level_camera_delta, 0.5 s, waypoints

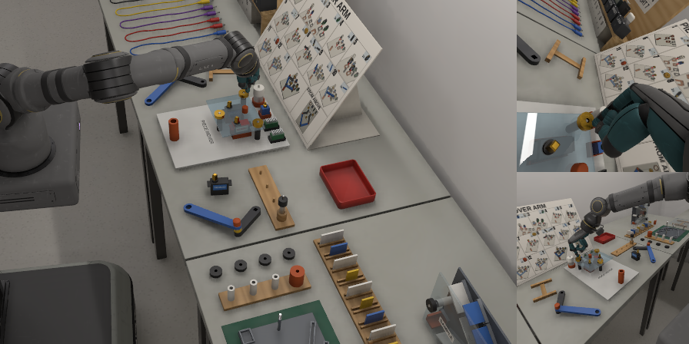R 14 1056 1340, 0 100 0, 39 0 92, 0, tips 18 37 68, 14 42 105, 5 37 63. Camera 1134, 3 71 71, 100 -4 0

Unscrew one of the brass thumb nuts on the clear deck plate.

R491494508500500500500t500500502i500501501m500500500
